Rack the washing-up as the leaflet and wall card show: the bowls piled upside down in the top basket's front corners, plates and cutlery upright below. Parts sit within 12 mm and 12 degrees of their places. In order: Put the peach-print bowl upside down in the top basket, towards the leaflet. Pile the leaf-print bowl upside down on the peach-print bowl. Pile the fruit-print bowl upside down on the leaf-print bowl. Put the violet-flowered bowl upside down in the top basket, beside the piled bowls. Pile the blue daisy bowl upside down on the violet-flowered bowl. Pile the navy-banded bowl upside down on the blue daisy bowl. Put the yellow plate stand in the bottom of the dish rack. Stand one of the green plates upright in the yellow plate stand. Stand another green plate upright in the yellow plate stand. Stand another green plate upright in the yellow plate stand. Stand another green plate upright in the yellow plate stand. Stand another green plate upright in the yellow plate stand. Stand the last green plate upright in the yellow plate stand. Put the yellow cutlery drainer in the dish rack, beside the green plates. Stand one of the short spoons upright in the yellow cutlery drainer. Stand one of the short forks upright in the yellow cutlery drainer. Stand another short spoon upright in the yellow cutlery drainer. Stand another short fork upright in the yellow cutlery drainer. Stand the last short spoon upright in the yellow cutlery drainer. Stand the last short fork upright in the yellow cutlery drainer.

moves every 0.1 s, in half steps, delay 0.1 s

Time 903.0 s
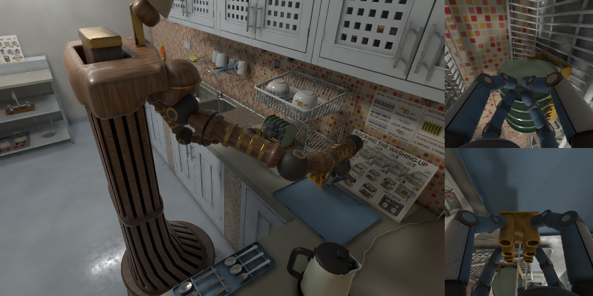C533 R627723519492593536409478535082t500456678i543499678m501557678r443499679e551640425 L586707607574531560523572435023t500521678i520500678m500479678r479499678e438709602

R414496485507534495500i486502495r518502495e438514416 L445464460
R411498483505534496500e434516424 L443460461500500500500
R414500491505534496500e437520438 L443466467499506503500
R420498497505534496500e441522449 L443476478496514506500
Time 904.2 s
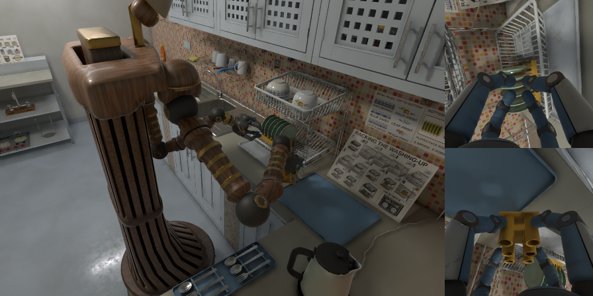C533 R581717526532587538460476588082t500456678i543499678m501558678r443500679e520662404 L549696593585550515478560423023t500521679i521500678m500479678r478500679e402719577

R459476574511532500500 L447494519489534506500
R463474579511532500500 L448498527491532503500
R466472583511534502500 L452502537492532501500t500506500i506500500m500494500r494500500
R467472584511534502500 L456502548492532496500t500507500i507500500m500493500
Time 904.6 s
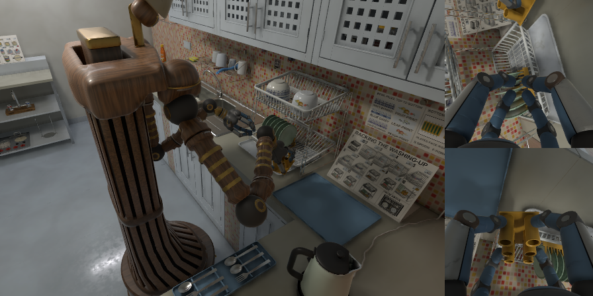C533 R573712542541584536484467593081t500456678i543499678m501558678r443499679e524678421 L538695597584553490457554427023t500521679i521500678m500479678r478500679e399719575

R466472587511532500500 L458502560491532493500t500505500i505500500m500494500r495500500
R464472590511532500500 L460502572492532490500t500507500i508500500m500492500r492500500
R472480570508526499500 L462502584493530486500t500504500i505500500m500495500r495500500
R484490533504512499500 L464502594493530481500t500509500i510500500m500490500r490500500
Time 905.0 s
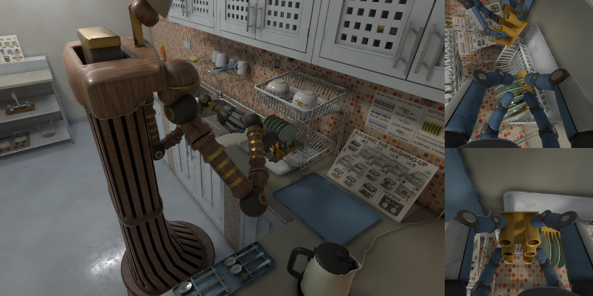C533 R566706561548582532508459591081t500457678i543499678m501558678r443499679e528688445 L529695609583545467445554437039t500530679i529500678m500471678r471500679e401719581

L464502600492530479500t500503500i504500501m500496501r496500500
L464502607492528477500t500508500i508500501m500492501r492500500
L467502608493528475500t500504500i504500500m500496500r496500500
Ri487502495r518503495 L468502605493528475500t500509500i509500500m500491500r491500500
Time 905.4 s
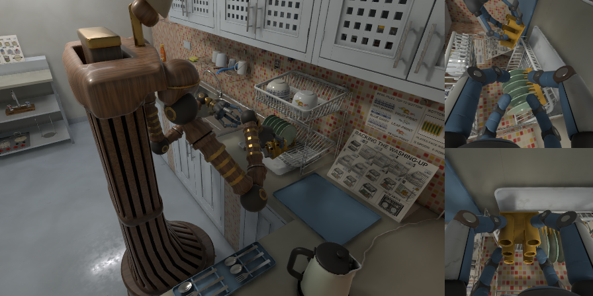C533 R565706563549581531511459590081t500457678i543499678m501558678r443499679e528689446 L521695631580529447442561446054t500537679i537500679m500464679r463500679e405718599

L469502601494528477500t500503500i504500500m500496500r496500500e514474610
L468502599494528477500t500507500i508500500m500492500r492500500e514468614
L474502575496522482500t500510500i511500500m500489500r489500500
L489500534499510492500t500515500i516500500m500484500r484500500
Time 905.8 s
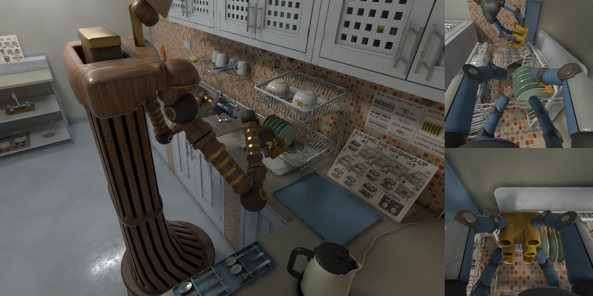C533 R565706563549581531511459590081t500457678i543499678m501558678r443499678e528689445 L514695653570511430444569455068t500544679i544500679m500456679r456500679e408712620

Lt500518500i518500500m500482500r482500500
Lt500518500i519500500m500481500r481500500
Lt500518500i519500500m500481500r481500500
Ri487502496m496483496r518504496 Li513500500r487500500
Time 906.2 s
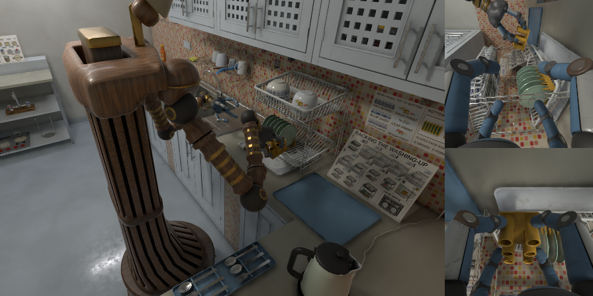C533 R565706563549581531511459590081t500457678i543499678m501558678r443499678e528689445 L513695655569510428444571456110t500565679i564500679m500436679r436500679e408712621

hold
R502500499 L499500498
hold
hold
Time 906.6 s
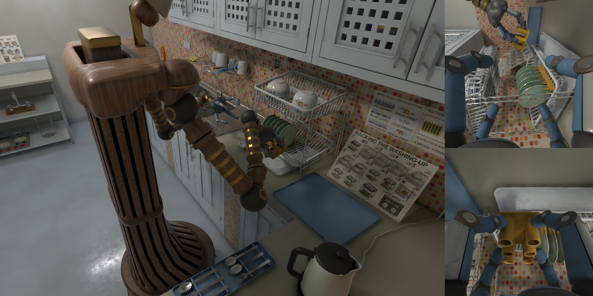C533 R566706563549581531511459591081t500457678i543499678m501558678r443500679e528689445 L514695655569510428444570456129t500574679i574500679m500426679r426500679e408712621

hold
R536508523 L499500498
R575516547501500497500
R586516556501498497500r518505495 L500500500
